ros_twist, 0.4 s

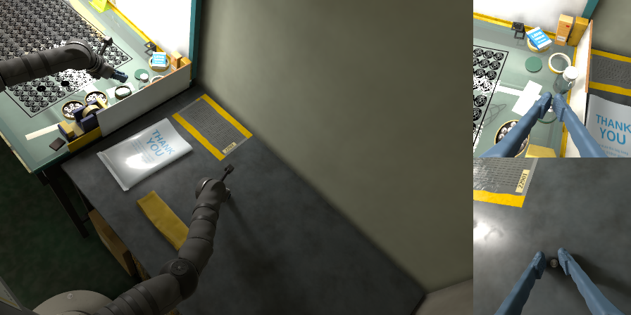R 784 -92 18, 47 18 -86, 34 -94 0, 24. L 780 461 182, 59 0 -81, 3 -100 2, 3. Camera 245 -434 1272, 47 27 -84, 68 -72 15

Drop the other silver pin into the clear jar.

right_twist: {linear: {x: 0.000, y: 0.000, z: 0.000}, angular: {x: 0.00, y: 0.00, z: 0.00}}
right_gripper: {position: 0.024}
left_twist: {linear: {x: 0.000, y: 0.004, z: -0.061}, angular: {x: 0.01, y: 0.12, z: 0.07}}
left_gripper: {position: 0.000}
